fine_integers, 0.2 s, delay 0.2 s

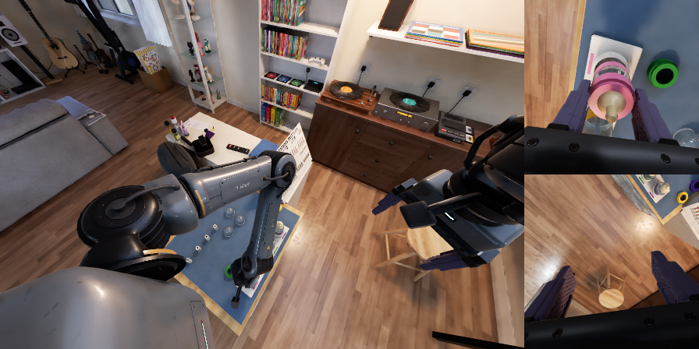R 461 47 1425, 0 0 -100, 0 100 0, 94. L 166 160 891, 0 0 -100, -60 80 0, 52. Base. Camera 191 66 1737, 25 53 -81, 91 -42 0
46080,4715,142454,1,31416,1,9400,16648,15987,89085,9888,-29808,34,5169,0,0,0

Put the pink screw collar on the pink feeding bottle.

46078,4721,142435,0,31415,-1,9400,16635,15989,89067,9890,-29803,25,6214,-18,-16,1
